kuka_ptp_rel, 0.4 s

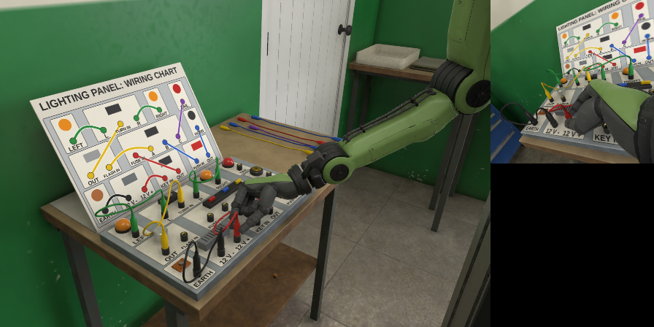R joints -13 3 77 -3 67, 459 -159 874, 59 53 -61, 68 -73 2, 0, tips 16 38 124, 17 59 126, 7 45 63, -10 44 55. Torso joints 922. Camera 559 436 1332, -16 -87 -47, -98 18 1

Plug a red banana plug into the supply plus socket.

PTP_REL {A1 -0.06, A2 -0.03, A3 0.09, A4 -0.01, A5 -0.05}
GRIP(5.2)
SET_thumb({thumb_x -1.4, thumb_y -18.8, thumb_z 5.4})
SET_index({index_x -2.9, index_y 19.8, index_z 6.5})
